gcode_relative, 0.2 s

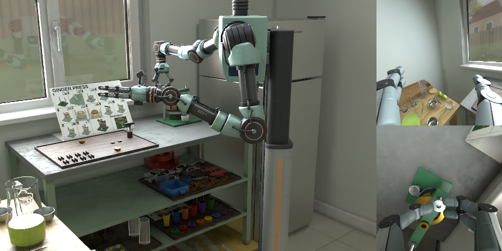R 440 -722 217, -4 1 -100, 94 -33 -5, 14, tips 0 -18 130, 12 13 130, -12 14 130. L 548 249 374, 100 -2 9, -1 -98 -18, 126, tips 0 75 145, 12 -74 147, -12 -74 147. Base. Camera 193 1770 650, 4 -97 -26, -100 -4 -1

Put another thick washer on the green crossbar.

T1 G91 G1 X0.4 Y0.4 Z-5.0 A0.0 B0.0 C0.0 S0.1
